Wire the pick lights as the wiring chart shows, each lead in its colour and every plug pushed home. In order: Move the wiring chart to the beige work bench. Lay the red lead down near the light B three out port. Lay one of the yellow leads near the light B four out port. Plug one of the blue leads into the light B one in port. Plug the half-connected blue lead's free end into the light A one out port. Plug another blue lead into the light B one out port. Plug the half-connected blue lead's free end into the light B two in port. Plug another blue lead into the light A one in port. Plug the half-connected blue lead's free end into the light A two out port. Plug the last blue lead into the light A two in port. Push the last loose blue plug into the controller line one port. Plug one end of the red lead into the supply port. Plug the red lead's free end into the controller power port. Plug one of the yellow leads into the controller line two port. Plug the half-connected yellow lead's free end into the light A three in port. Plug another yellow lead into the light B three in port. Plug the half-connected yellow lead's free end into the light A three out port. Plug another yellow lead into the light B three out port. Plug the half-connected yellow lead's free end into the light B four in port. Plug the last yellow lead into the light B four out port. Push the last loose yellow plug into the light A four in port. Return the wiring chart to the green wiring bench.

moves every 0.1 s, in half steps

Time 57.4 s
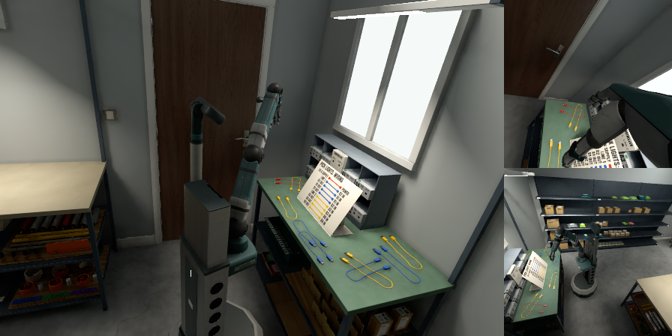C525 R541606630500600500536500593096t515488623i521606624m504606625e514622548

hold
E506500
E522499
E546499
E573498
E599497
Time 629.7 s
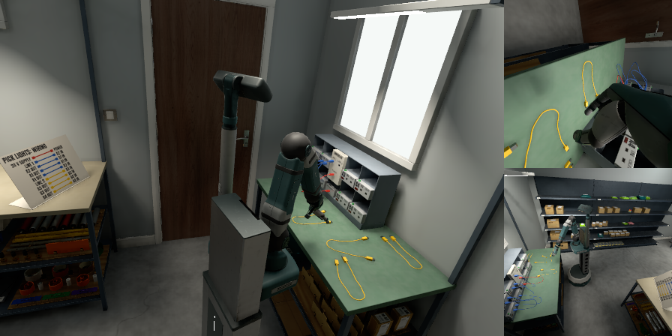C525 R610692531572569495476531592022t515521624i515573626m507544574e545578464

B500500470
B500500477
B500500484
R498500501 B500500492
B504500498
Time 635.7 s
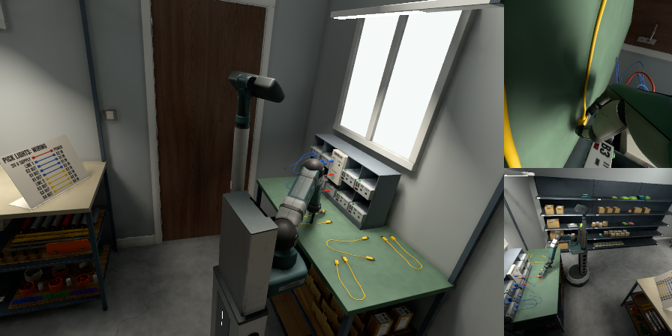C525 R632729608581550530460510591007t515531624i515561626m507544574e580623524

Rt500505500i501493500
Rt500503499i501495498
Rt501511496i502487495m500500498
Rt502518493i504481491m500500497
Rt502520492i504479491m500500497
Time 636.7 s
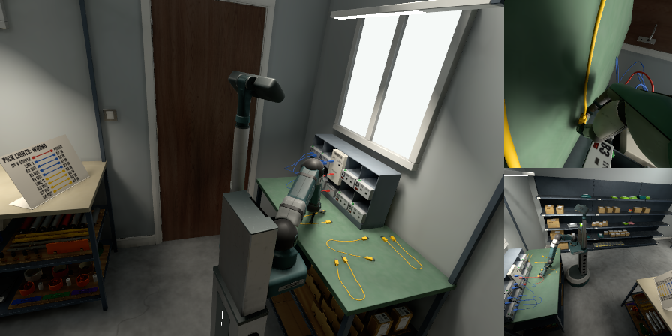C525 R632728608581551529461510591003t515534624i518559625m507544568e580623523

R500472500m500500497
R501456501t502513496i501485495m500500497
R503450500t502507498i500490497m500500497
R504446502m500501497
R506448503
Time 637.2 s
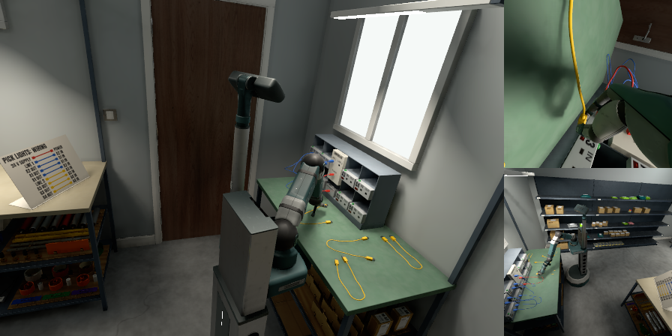C525 R633716609581551529461510591004t516533624i516559626m507545563e578615519

R504464502t501509498
R503482500
hold
hold
R500494500
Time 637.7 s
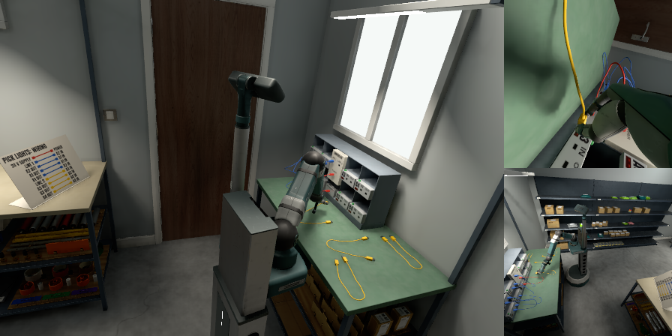C525 R633712609581551529461511591005t516532624i516559626m507545563e577612518

R500466508503500500500
R499436517504500502500
R499412523506500503500
R499402523506500503500
R499394525506500503500
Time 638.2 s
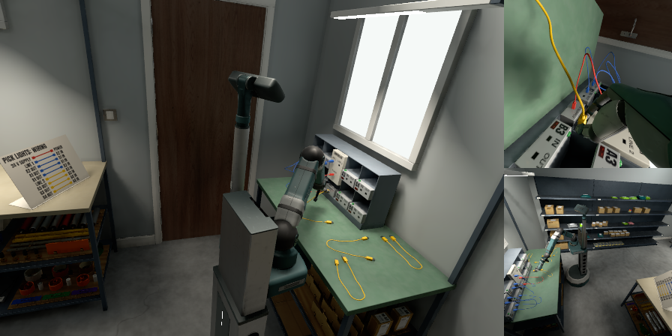C525 R633691614580551531461506592005t516532624i516559626m507545563e573604512

R500390527506500503500
R500394530506500503500
R504404534506500500500
R511424539504500502500
R515442543t502510497
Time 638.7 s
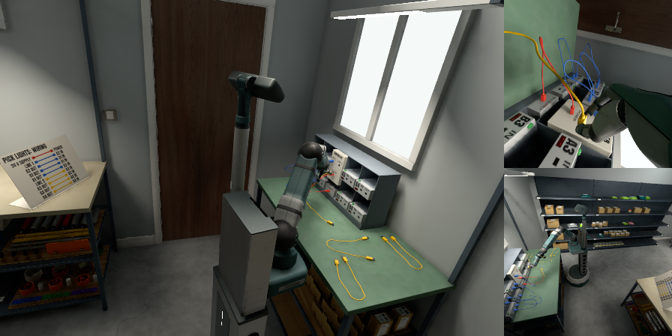C525 R634666623580551533461501592005t516532624i516559626m507545562e570599508

R517464546503500500500t502512496i501488495
R519482548t502514496i502486495
R518492543t502516495i503484494
R515496535t501518494i503482493
R509498522t502520493i503480492
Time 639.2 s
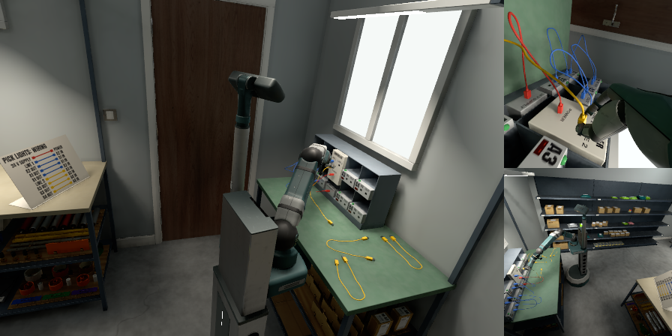C525 R639662635579551533461501592004t516533624i516559625m507545562e573607515

R505498512t501516494i502483493
Rt501510497i501489496
Rt501508498i500491497
hold
hold
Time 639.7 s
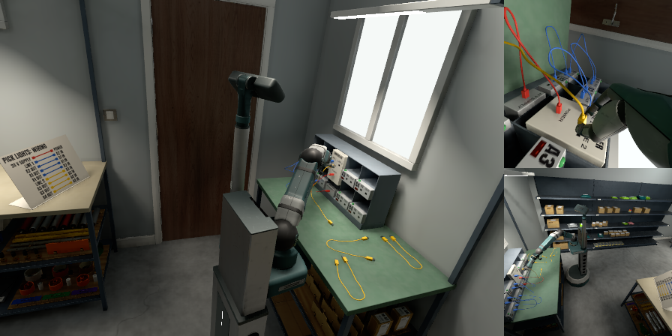C525 R639662636580551533461500592004t516532624i516559625m507545562e574608516

hold
hold
hold
hold
hold
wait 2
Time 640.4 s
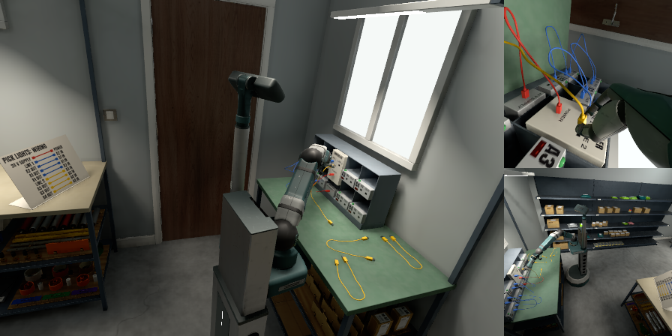C525 R639662636580550534461500592005t516532624i516559625m507545562e574608516

hold
hold
hold
hold
hold
hold
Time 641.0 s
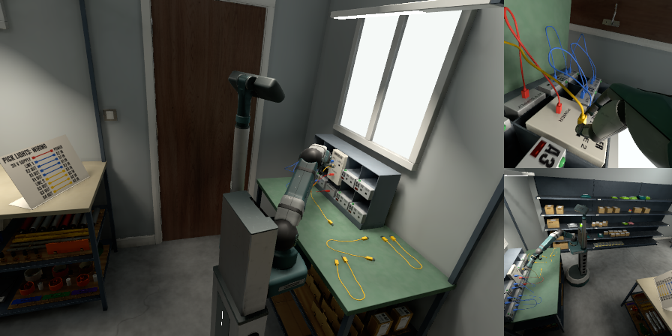C525 R639662636580550534461500592005t516532624i516559625m507545562e574608516

hold
R512500508497502503500
R525500515494502505500
R530502519491504505500
R526500517494502505500t500511496i501489496
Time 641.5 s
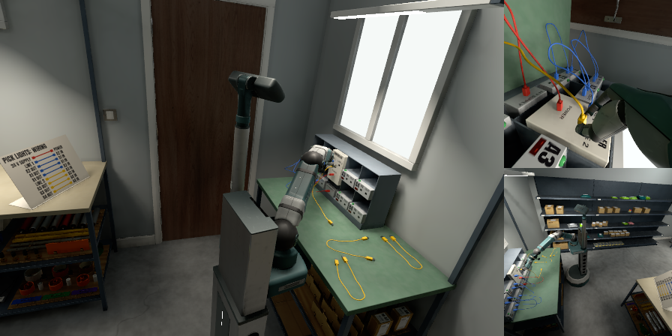C525 R644662638579554530463503593004t516532624i516559625m507545562e576613519

R517500509497502503500t500510497i501490497
R508500503t500512496i502488496
Rt500509498i501491497
R500498500
hold
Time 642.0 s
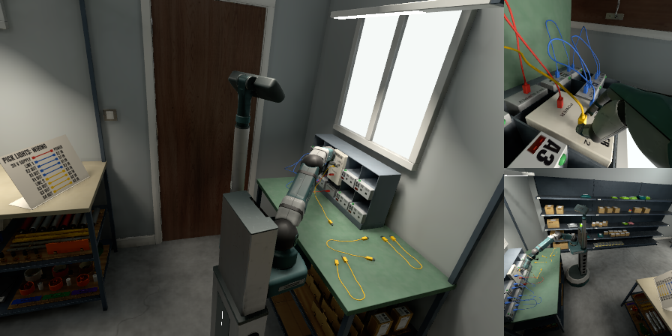C525 R646662639578556528463504593004t516533624i516559625m507545562e578617521

hold
R500500500
hold
hold
hold
hold
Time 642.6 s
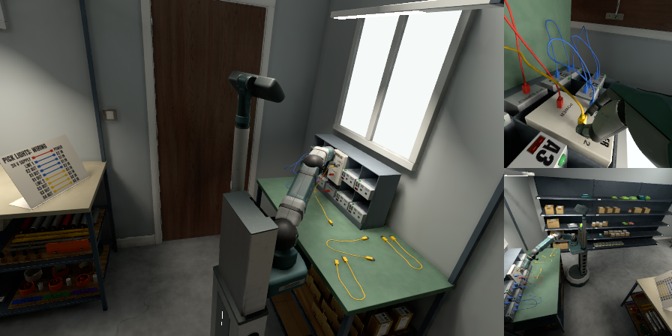C525 R646662640578555528463504593004t516533624i516559625m507545562e578617521

hold
hold
R503500503
R504502504
R504502504
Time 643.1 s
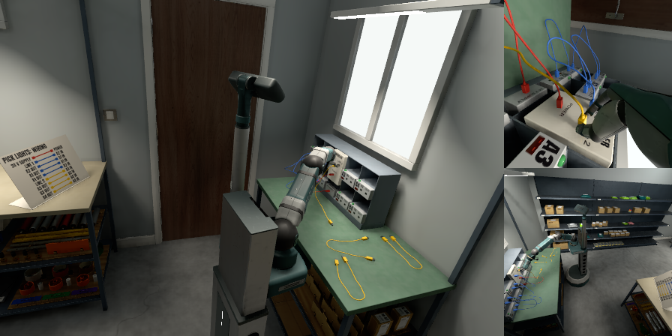C525 R647663640578555528463504593004t516533624i516559625m507545562e578618521

R504500504
R504500504
hold
R503500500
R503498497
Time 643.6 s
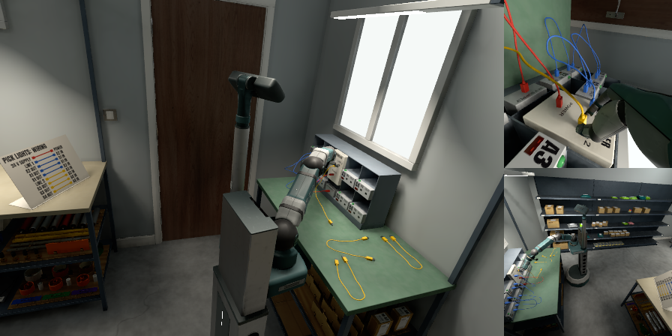C525 R647663641578555528464504593004t516533624i516559625m507545562e579620522

R501498499
R501496501
R501498504
R500502506
R501504504
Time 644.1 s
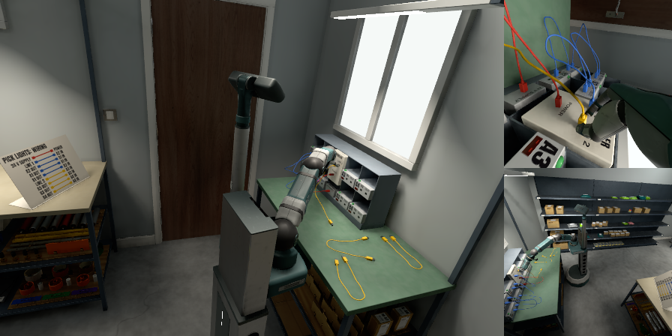C525 R648663642578555528464504593003t516533624i516558625m507545562e579621523

R503506500
R503502497
R502498496
R503496497
R504496502
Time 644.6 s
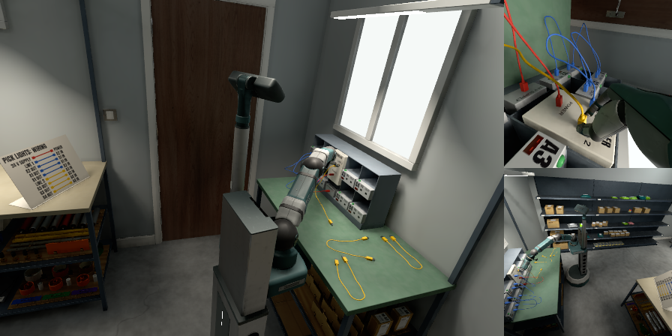C525 R648663642578555528464504593002t516534624i516558625m507545562e579621523

R504498502499500501500
R504500502
Rt501509497i502491497
Rt501511496i502489496
R503498500t501513495i502487495
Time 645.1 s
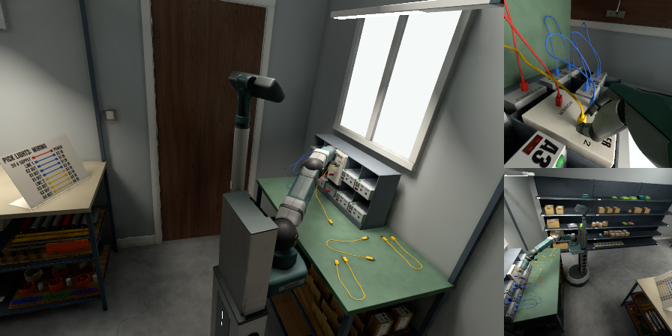C525 R649663642578556528464504593002t516535624i516557625m507545562e579622523

Rt501515495i502485495
Rt501517494i503483494
Rt501519493i503481492
Ri503480492
hold
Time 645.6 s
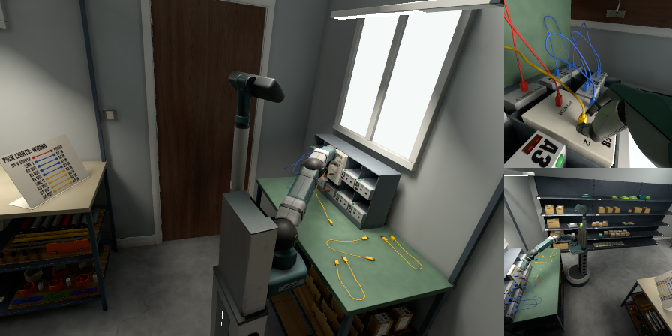C525 R649663642578556528464504593002t516534624i516558625m507545562e579622523

hold
hold
R504500502
R506500503t503529487i506470485m500500501
R507498502t504536482i508464479
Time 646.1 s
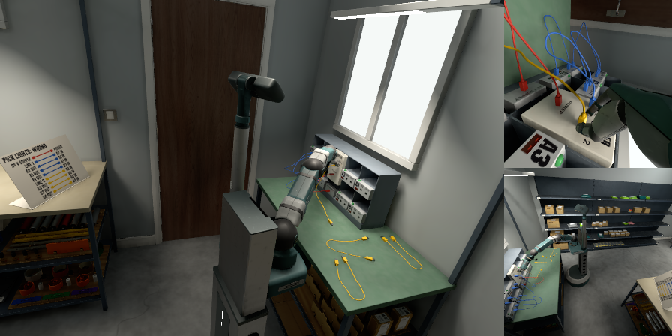C525 R649662642578556528464504593003t517534624i516558626m507545563e580623523

R507496502t503537481i508463478
R507498499501502499500
R510500496
R511504498
R513506499
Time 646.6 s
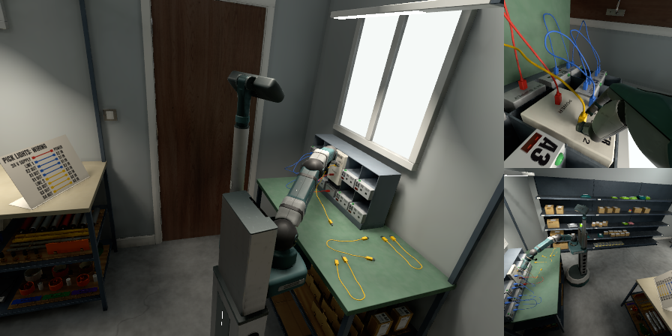C525 R649662642578556528464504593002t517535624i516558626m507545563e580623523

R513506502
R512506508
R514502509
R512500508
R512500505
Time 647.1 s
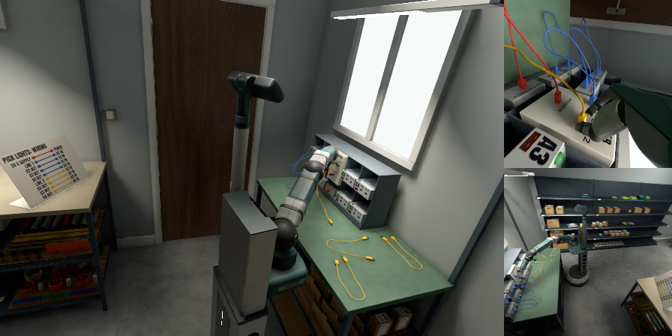C525 R651662643578556527465504593002t518534624i516558625m507545563e581626525

R515498502500502500500
R517500504
R518504505
hold
R517504504
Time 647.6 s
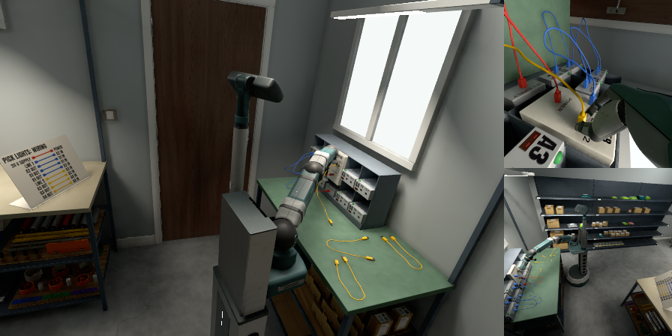C525 R651662643578556527465505594002t519534624i516558625m507545563e581627525

hold
hold
R507502502
R500500500
R497500500501500499500
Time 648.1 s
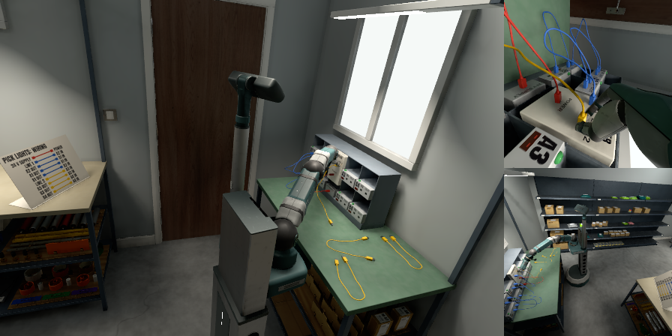C525 R651662643578556527465504593002t518534624i516558625m507545563e581625524

R496498498
R497496497500500500500
R496496498
hold
R496496498
hold
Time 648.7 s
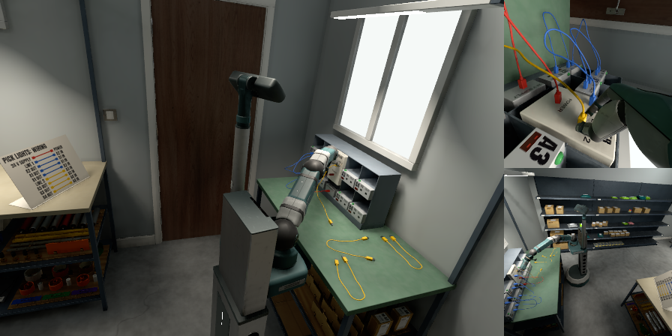C525 R651662643578556527465504593002t517534624i516558625m507545563e580624524

hold
R497496500
Rt503529487i506471485
R497496500t501510497i502489497
R499496499t500499500i500501500
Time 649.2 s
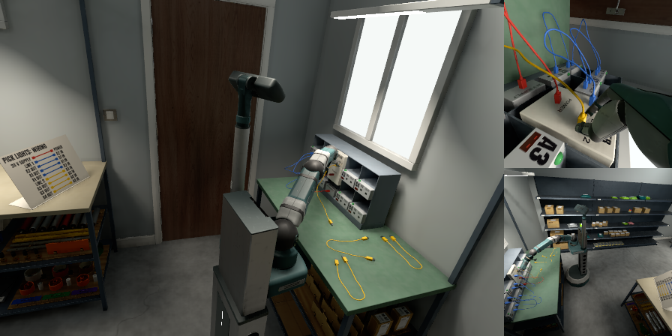C525 R651662643578556527465504593004t518533624i516559626m507545563e580625524

Rt500497500i500503500
R499498499t499496499i499505499
Rt498494499i499508499m500498503
Rt498495500i499506500m500499504
Rt499498500m500499508
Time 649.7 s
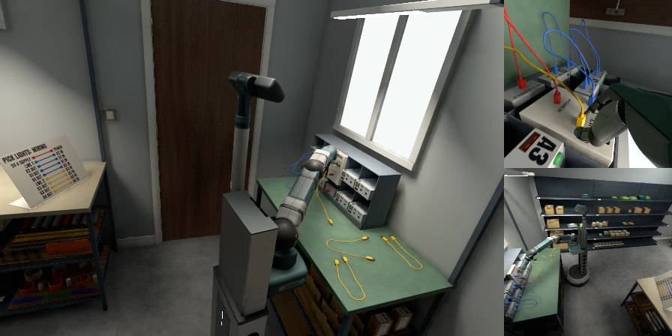C525 R650662643578556527464504593014t516526624i515567625m507544567e580624524

R499500499t499500501
R494494497i500499500m499501504
R488488495m499500502
R479478492500498500500m500500502
R471470489500496500500m500500502
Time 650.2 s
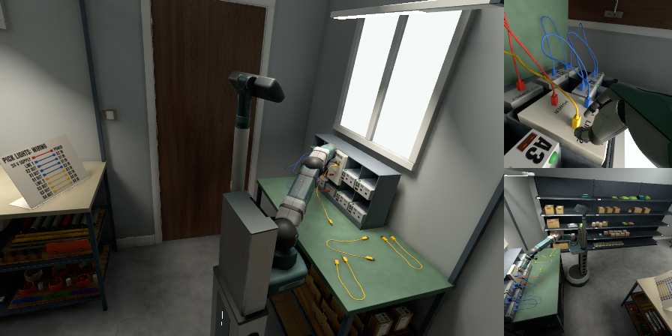C525 R648659642578556528464504593014t516527625i515567625m506543572e579620522

R464462487m500500502
R461460484500496500500
R471468489
R483482493
R493494498499500501500
